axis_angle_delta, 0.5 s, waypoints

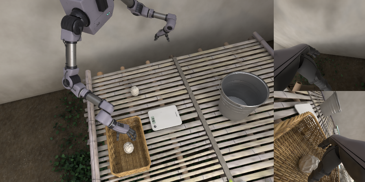R 476 -526 121, 27 -36 -89, 81 59 0, 96, tips 15 -10 124, 25 98 127, 5 103 125, -16 104 122, -38 96 106. L 298 469 102, 7 6 -100, 99 -10 7, 96, tips 15 12 123, 26 -105 124, 5 -106 125, -16 -106 122, -40 -102 103. Base. Camera 900 -866 1322, -36 47 -81, 87 47 -12

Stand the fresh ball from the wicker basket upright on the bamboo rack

right position: 2.3 -3.0 -7.5; rotation: -0.99 -0.10 -0.02 0.5; gripper: 9.6; thumb: 0.0 0.0 0.0; index: 0.0 0.4 -0.2; middle: 0.0 0.0 0.0; ring: 0.0 0.0 0.0; little: -0.1 0.3 -0.2
left position: 0.0 0.0 0.0; rotation: -0.83 0.52 0.21 0.1
base: 0.0 0.0 0.0
